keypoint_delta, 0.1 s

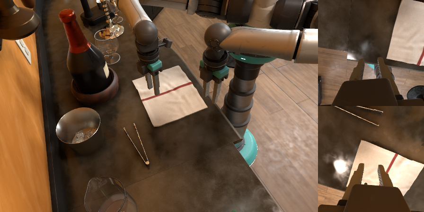R -71 613 592, 0 100 0, -61 0 79, 30. L 121 598 528, 0 100 -1, -60 0 80, 29. Camera 773, -6 77 64, 100 8 0

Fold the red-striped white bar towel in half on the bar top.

R507520487493500502512500498 L490532531509500500491500502
